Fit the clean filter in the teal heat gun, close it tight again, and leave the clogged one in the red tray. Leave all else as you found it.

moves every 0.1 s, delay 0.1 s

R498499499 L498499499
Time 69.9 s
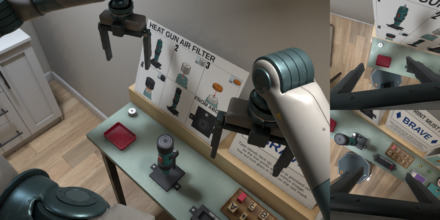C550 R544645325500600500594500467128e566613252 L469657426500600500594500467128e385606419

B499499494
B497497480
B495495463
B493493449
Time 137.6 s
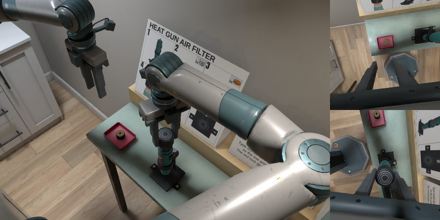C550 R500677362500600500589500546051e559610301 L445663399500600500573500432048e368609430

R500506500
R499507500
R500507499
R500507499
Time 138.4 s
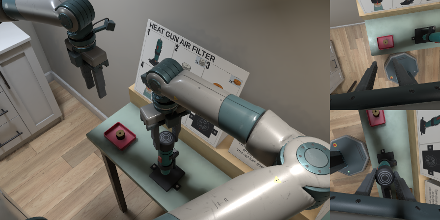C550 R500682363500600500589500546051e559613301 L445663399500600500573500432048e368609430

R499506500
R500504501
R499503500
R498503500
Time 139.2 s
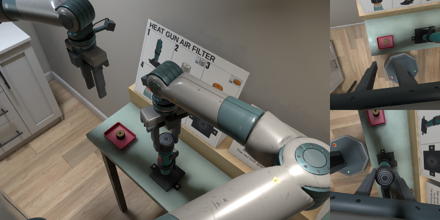C550 R500683363500600500589500546051e559613301 L446663399500600500573500432048e368609430

R501503497
R500503498
hold
R499504498
hold
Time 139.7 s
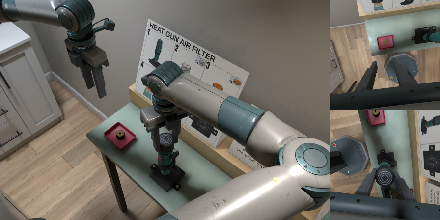C550 R500683363500600500589500546051e559613301 L445663399500600500573500432048e368609430

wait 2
R499503497
hold
R500503497
R501504498
R500504499
R499504500
R497504499
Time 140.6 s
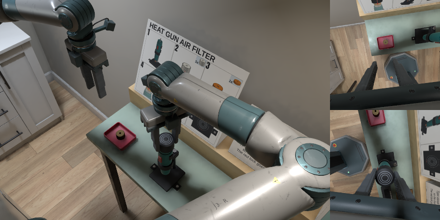C550 R500683363500600500589500546051e559613301 L445663399500600500573500432048e368609430

R497504498
hold
R498504497
hold
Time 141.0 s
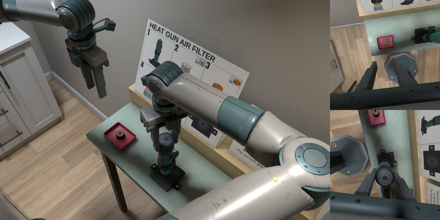C550 R500683363500600501589500546051e559613301 L446663399500600500573500432048e368609430

hold
R499504498500522499500
R499504498500544500500
R499504499500561500500
R500502499500568500500e499502502
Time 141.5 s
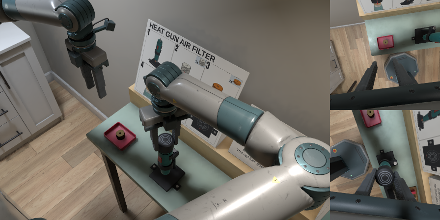C550 R500684362500600500598500521051e559614301 L445663399500600500573500432048e368609430

R499502499500570500500
R499502499500571500500
R499502499500572500500e499501502
R499502499500572500500
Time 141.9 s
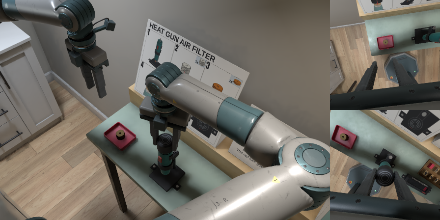C550 R500684362501600500585500447051e558614302 L446663399500600500573500432048e368609430

R499502499500572500500
R499502499501572500500e500502500
R498503499501572500500
R498503500501572500500e499501502
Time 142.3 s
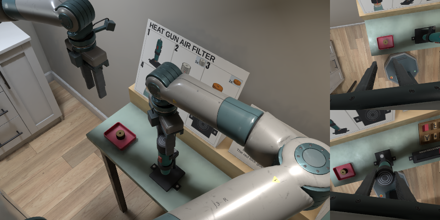C550 R500684362501600500521500402051e559613302 L446663399500600500573500432048e368608430

R498503500501572500500
R499502500501572500500
R499502500501572500500e499501500
R499502500501571500500
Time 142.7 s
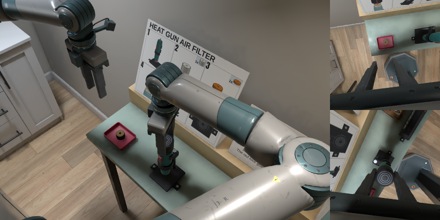C550 R500684362500600499444500417051e559613302 L446663399500600500573500432048e368608430

R499502500501571500500
R500502501501572500500
R500502500501572499500
R500502500501572499500e499500502
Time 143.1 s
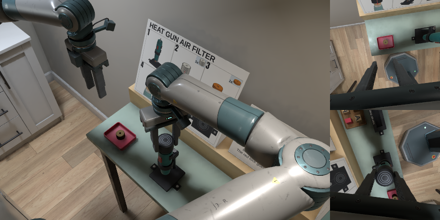C550 R500684362500600500402500481051e559614301 L445663399500600500573500432048e368609430

R500502500501572499500
R500502500500572499500
R501502500500572499500e499501502
R501502500500568500500
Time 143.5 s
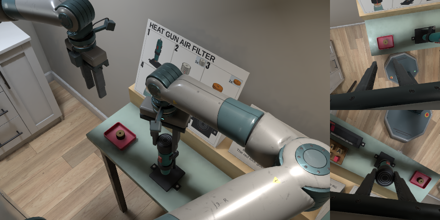C550 R500684362500600500418500557051e559613301 L445663399500600500573500432048e368608430

R501502500500550500500
hold
hold
hold
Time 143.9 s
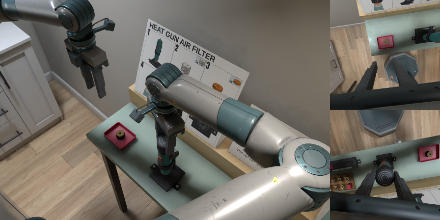C550 R500684362500600500457500590051e559613301 L445663399500600500573500432048e368609430

hold
hold
R500499499
hold
hold
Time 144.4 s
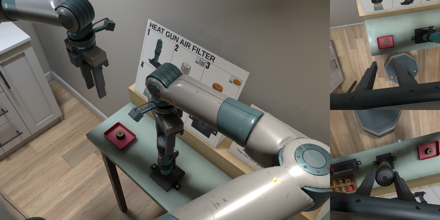C550 R500684362500600500459500591051e559613301 L445663399500600500573500432048e368609430

hold
hold
hold
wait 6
R500499499500500500514
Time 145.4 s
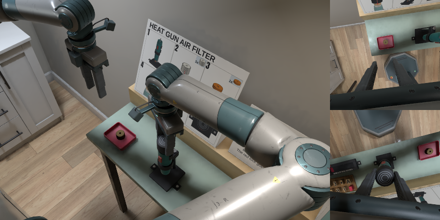C550 R500684362500600500459500591051e559613301 L445663399500600500573500432048e368608430

R500499499500500500511
R499499499500498500500
R499500499500480499500
R499501499500459499500
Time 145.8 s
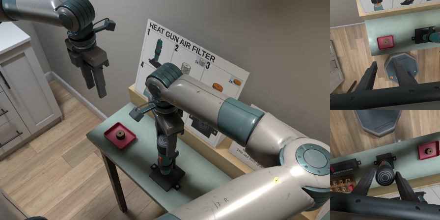C550 R500684362500600500454500589062e559613301 L446663399500600500573500432048e368608430

R500501499500442500500
R500501500500433500500
R500500500500430500500e500499500
R500500499500429500500
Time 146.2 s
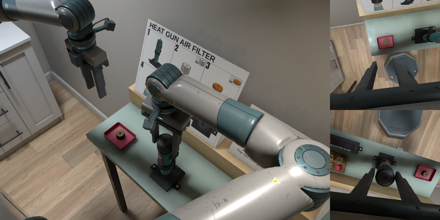C550 R500685362500600500408500540062e559614301 L446663399500600500573500432048e368609430

R499499499500429500500
R499499499500429500500
R499499499500429500500
R499499499500429500500e498499503
